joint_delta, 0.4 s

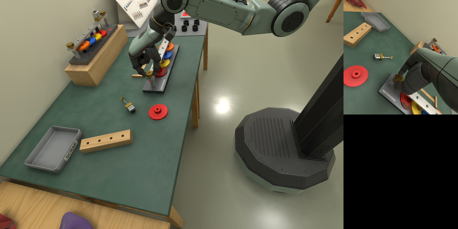R joints -17 23 92 -6 -79 8, 695 185 917, 0 -1 -100, 99 13 0, 10, tips 21 36 149, 21 77 150, 8 54 76, -13 51 68. Torso joints 680. Base. Camera 450 665 1310, 24 -58 -78, -97 -20 -15

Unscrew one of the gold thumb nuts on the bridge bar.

R571533446737483140490t500516496i502485496m500500500r500500500 B500500500
